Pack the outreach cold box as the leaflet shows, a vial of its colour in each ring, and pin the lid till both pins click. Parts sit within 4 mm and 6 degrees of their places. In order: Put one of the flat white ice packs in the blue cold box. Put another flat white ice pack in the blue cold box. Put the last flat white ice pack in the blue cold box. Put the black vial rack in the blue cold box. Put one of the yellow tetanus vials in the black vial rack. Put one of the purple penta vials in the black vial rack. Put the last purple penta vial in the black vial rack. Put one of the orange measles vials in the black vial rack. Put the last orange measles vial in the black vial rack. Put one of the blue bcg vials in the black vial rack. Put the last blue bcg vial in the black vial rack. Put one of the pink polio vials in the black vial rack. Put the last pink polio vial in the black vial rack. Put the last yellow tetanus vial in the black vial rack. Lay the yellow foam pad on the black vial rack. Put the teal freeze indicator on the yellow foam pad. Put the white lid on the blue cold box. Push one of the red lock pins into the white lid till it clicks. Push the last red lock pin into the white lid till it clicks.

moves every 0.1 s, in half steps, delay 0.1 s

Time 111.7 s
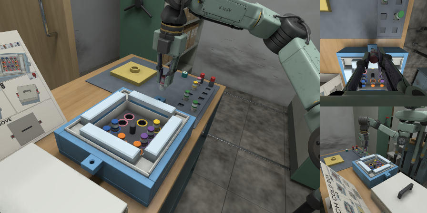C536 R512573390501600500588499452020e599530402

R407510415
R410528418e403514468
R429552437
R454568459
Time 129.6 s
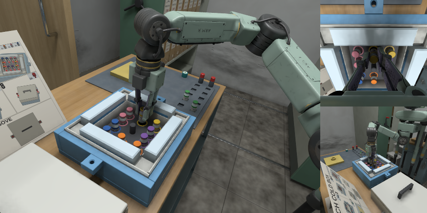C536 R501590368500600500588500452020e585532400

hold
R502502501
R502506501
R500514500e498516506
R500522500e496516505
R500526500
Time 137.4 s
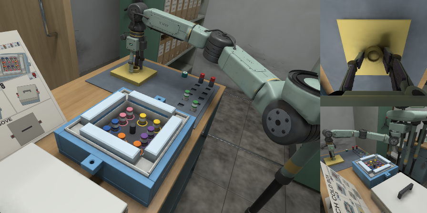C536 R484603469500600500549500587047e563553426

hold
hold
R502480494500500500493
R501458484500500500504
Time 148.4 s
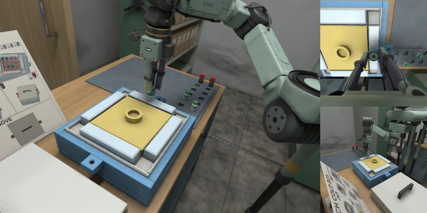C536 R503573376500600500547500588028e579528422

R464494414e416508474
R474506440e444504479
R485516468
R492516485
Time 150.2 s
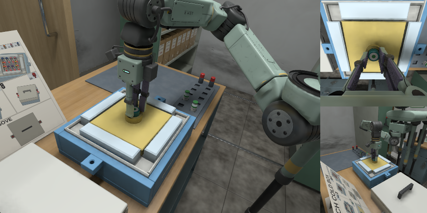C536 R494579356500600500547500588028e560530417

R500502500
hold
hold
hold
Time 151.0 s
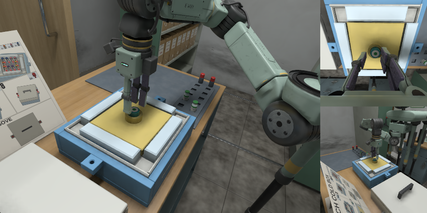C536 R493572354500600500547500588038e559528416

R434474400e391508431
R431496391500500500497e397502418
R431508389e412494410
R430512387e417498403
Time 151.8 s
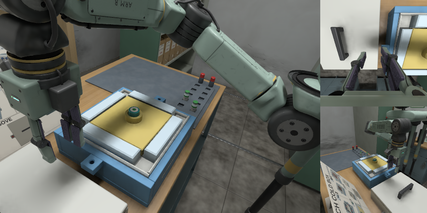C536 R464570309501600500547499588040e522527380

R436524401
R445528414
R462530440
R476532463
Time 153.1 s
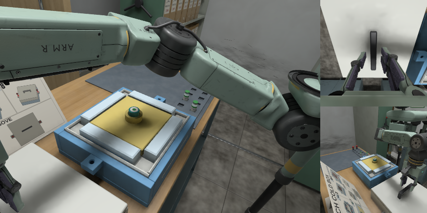C536 R449582286500600500547500588040e510535352

R500526500
R499526502500500500471
R499518502
R499508502
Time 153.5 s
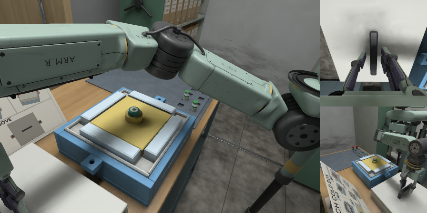C536 R449587286500600500547500588039e509537353

hold
hold
R500500500
hold
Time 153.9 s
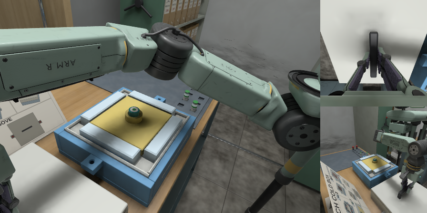C536 R449588286500600500547500588018e509537353

R500496500
R500478500500500500490
R500454500
R500418500
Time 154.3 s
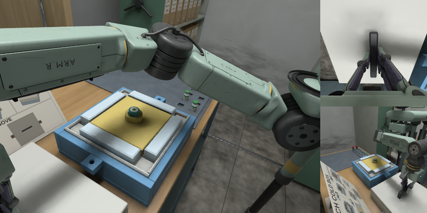C536 R449586286500600500547500588017e509537353

R501390502
R507378511
R517384526499496502500
R533398550500478500500
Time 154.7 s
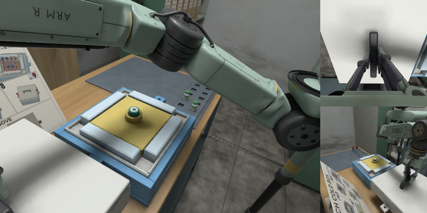C536 R450566287500600500547500588017e512528348

R547416573500460500500
R553438585500448500500
R555458588500442500500
R552474583501440498500
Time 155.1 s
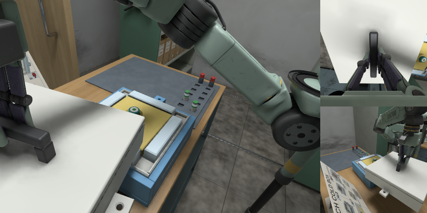C536 R459547301499600499522501597017e519519361

R549482580502440499500
R547488577502440499500e525514577
R547490579501438498500e525522577
R547494579501438498500e530522572
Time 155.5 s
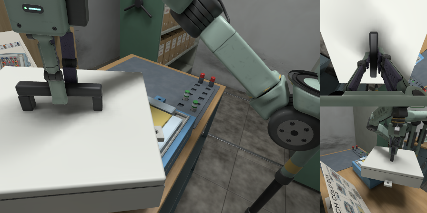C536 R470543318499600500476500597017e526520379

R551498580501436498500e538520574
R553502581501440498500e547514573
R553510585501440498500e556514576
R556526590501442498500e563528580
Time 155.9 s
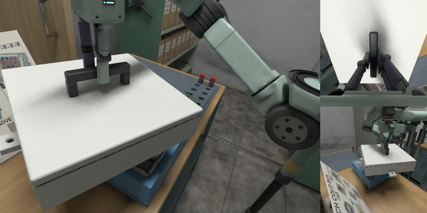C536 R481543335499600500435500576017e534524395

R553542587501452498500e570528578
R545558572501470498500e571522568
R532562547501488498500e564510549
R516556524e546498527
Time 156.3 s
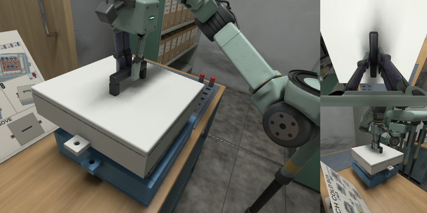C536 R492552353499600500412499548017e549529411

R507542512e527498515
R501522504e510502507
R500510500
hold
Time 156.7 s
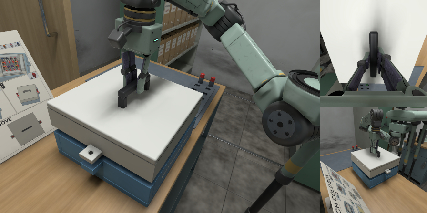C536 R494561356500600500412500547017e556530415

hold
hold
R502500501
R502502499
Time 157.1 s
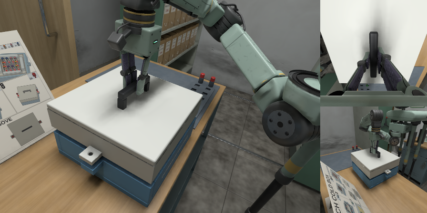C536 R494562356500600500412500547017e556530415

R502506499
R501510498
R500512500
R500510500498500499500
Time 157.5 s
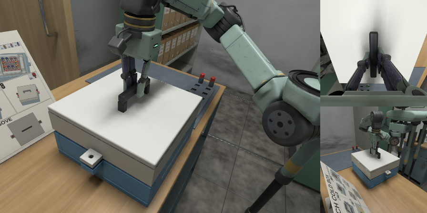C536 R494564356500600500412500547017e556531416

R500506500
R500506500500500500515
hold
hold
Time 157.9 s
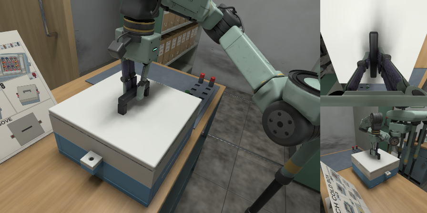C536 R494566356500600500412500547020e556532416

hold
hold
hold
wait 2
R502478501
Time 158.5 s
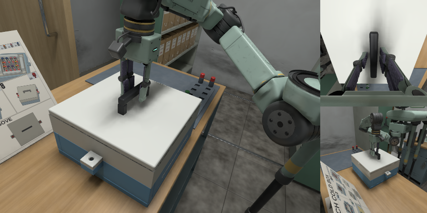C536 R494566356500600500412500547032e556532416

R506458506
R526444531
R548448561500500500504
R564474584e596492534
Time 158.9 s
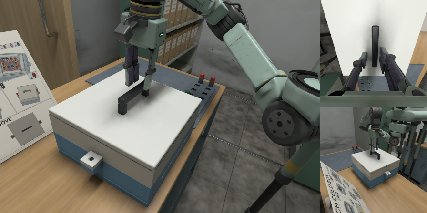C536 R498557360500600500412500547032e558529416

R572504593e614504539
R578522599e630506533
R577530597501498498500e626516526
R576530594e626514513
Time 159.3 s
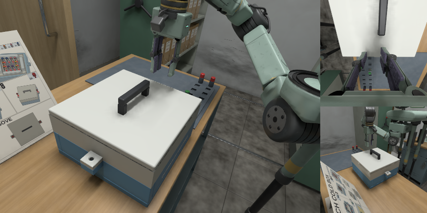C536 R516559383500600499412500547036e589531425

R576530594e625514503
R575530596e624508492
R575530598501498498500e621504481
R575530598e610508475
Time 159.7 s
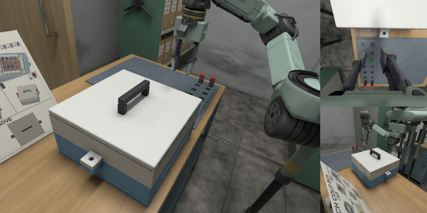C536 R530565401500600499411500546036e610533425

R577530597e601512470
R576530599502500501500e592512467
R577530597e583506463
R577530597e572506463
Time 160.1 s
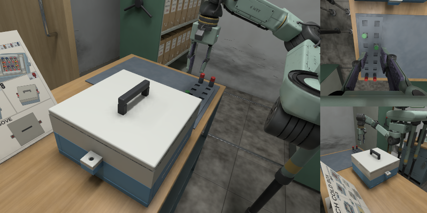C536 R547571421499600499411500546036e632536418

R576530594501498498500e556518473
R577532597e549508471
R575534596e540500471
R572536593e531514482
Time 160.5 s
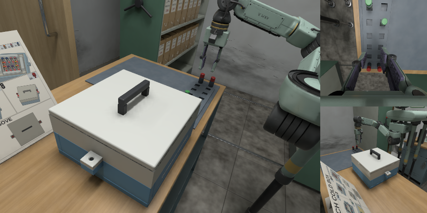C536 R564578442500600499411501545036e645538411

R567540588
R556548571
R542552555
R524546532
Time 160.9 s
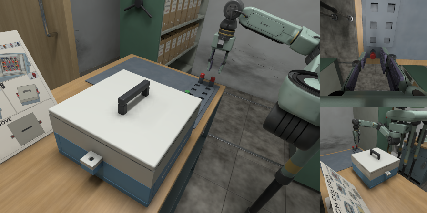C536 R578588459500600499411501545036e651543409

R508534515502498501500
R501520504
R498512499
hold
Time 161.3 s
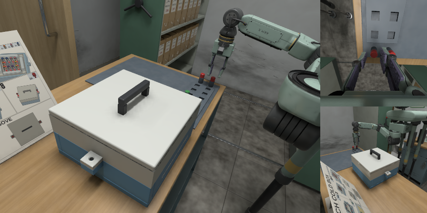C536 R580594462500600499410500544036e652548409

hold
hold
R500506500500502500500
R498516499
R498526499
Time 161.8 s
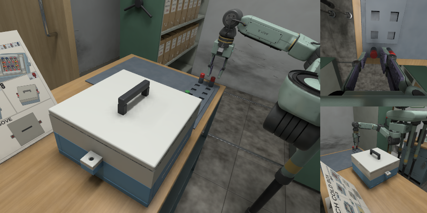C536 R580595462500600500410500544036e652548409

R500526500502500501478
R502518501
R500508500
hold
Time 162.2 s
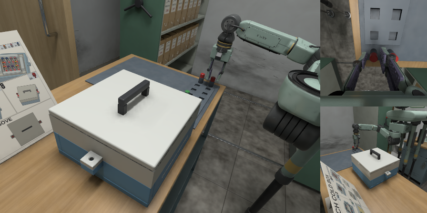C536 R580600462500600500411500545028e653551409

hold
hold
hold
R500500500500500500492
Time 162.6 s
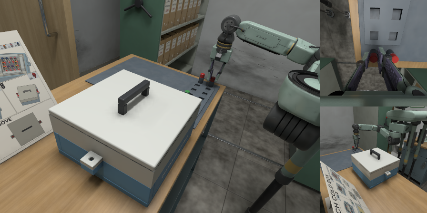C536 R580600462500600500411500545021e653551409

hold
hold
R500482500
R500460500
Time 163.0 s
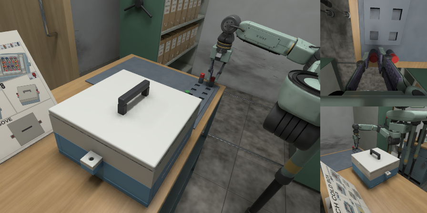C536 R580600462500600500411500545021e653551409

R499428498
R495406490
R478408456
R460428419498498499500
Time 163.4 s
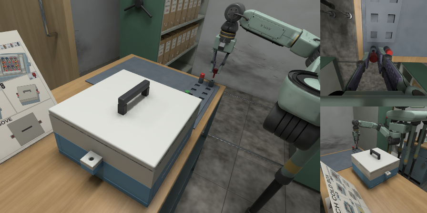C536 R580586461499600501411499545021e651544408

R451444395499496498500
R447456387498496499500
R445464385498496501500e488462492
R440466383498494501500e479464500
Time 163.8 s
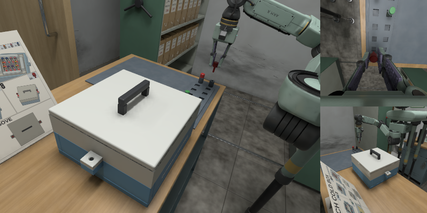C536 R570573441500600501410500543021e650535406

R438468383498494499500e466476515
R438472387498494499500e454486526
R435472386498494501500e439488536
R430472387496494501500e420496549
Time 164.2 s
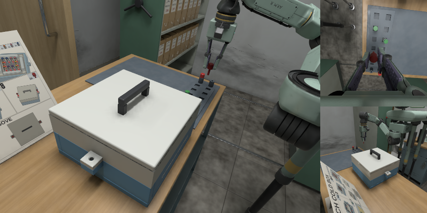C536 R557566417500600501408500539021e643529408

R431474389496492501500e403498550
R429476390498492499500e387496547
R427476390500494500500e374486537
R421476388498494501500e365478524
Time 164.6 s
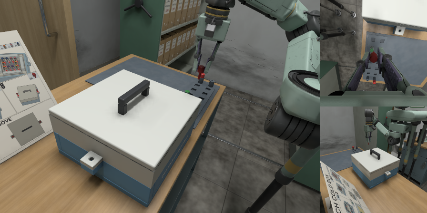C536 R542560393500600501406500534021e623527418

R419480389498492501500e372462501
R418484393498492501500e369464489
R418486398499494502500e360482486
R416486397499494502500e350494479
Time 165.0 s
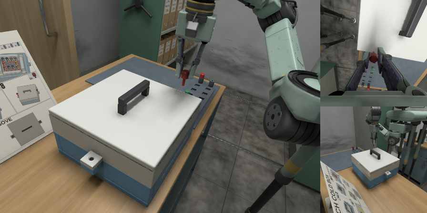C536 R525555370501600501404501529021e595520420

R412488398498494501500e347504468
R411488402498494501500e357506454
R410490404499494502500e361512441
R407492400499494502500e376504427
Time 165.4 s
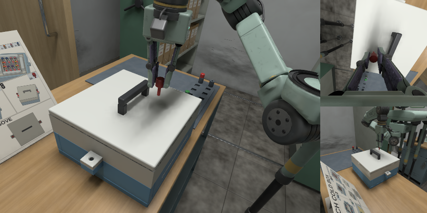C536 R506552349501600500403501525021e563519413

R404500404499494502500
R406510411
R414536419499498504500e410528431
R421564430499498504500e416552445
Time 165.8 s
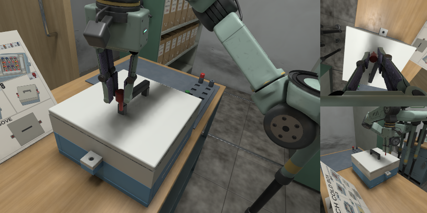C536 R486552329502600500402501521021e539518395

R448586457e447554475
R480590483
R496576499
R499554504
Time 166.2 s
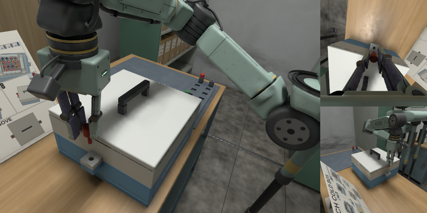C536 R475567318500600500402500520021e527528389

R498532501
R500516500
R500506500
hold
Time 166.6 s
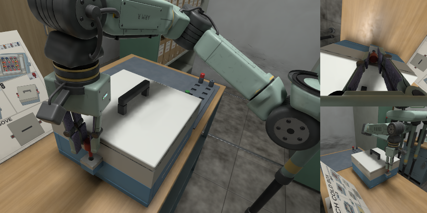C536 R475575319500600500402500520021e526532391

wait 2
R499502502
R499504502
R501506502
R499508502
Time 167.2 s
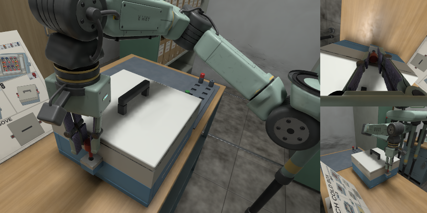C536 R475576319500600500402500520021e526532391

R500510500
R500510500
R500510500
R500512500
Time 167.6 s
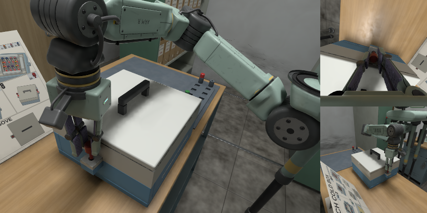C536 R475578319500600500402500520021e526533392

R500512500
R500512500
R500510500
R500512500
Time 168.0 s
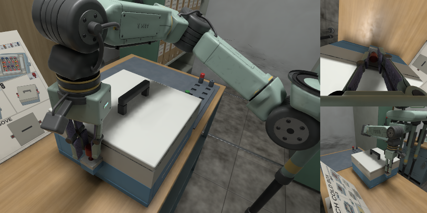C536 R475580319500600500402500520021e526534392

R498514499
R498514499
R500514500
R500516500
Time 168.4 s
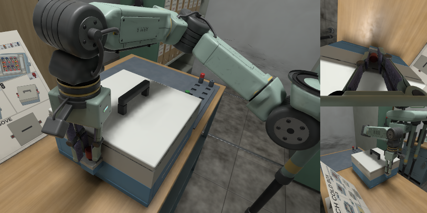C536 R475582319500600500402500520021e526535392

R499518502
R498520501
R498518499
R498516499
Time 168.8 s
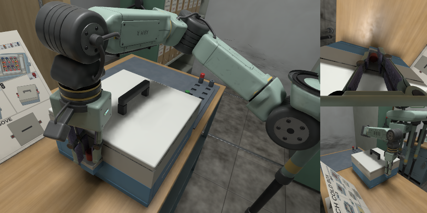C536 R475584319500600500402500520021e526536393

R500514500
R500516500
R498502499
hold
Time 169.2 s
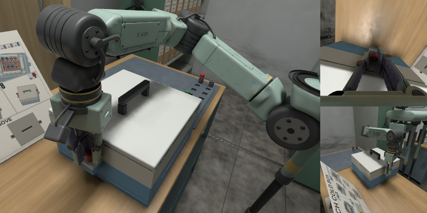C536 R475585319499600500402499520021e526536393

hold
R500502500
hold
hold
R500500500
R500498500
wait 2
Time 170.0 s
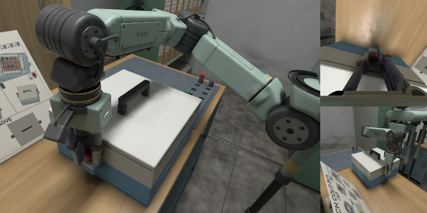C536 R475585319500600500402500520021e526536393

R500498500500500500515
R500498500500500500506
hold
hold
R500490500
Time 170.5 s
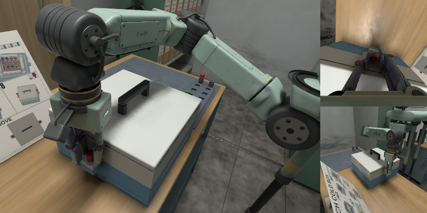C536 R475584319500600500402500520027e526536393

R500470500
R499440502
R503408505
R514396521500502500500
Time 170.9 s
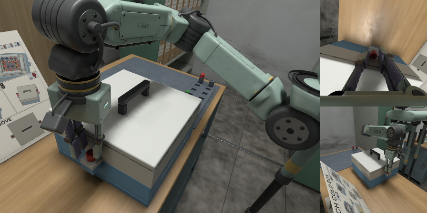C536 R475578319500600500402500520027e526533392

R529402549500506500500
R544420576501514498509
R554446596501522498500
R563466607501526498500
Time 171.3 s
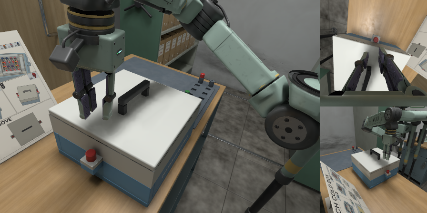C536 R481557328500600500403500525027e534524395

R565480610501530498500
R565488608501532498500
R567492608501534498500
R569496609501536498500
